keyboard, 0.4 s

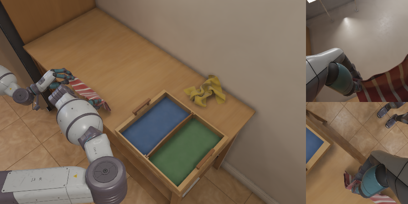R -289 1004 721, 49 46 74, -33 89 -33, 0, tips 21 46 154, 31 64 155, 6 63 155. L -460 1005 892, 76 45 47, -33 89 -33, 0, tips 20 -46 154, 31 -65 156, 6 -63 155. Base. Camera 1114, -1 81 59, 100 1 0

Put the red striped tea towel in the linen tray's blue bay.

R> r1 L> w1
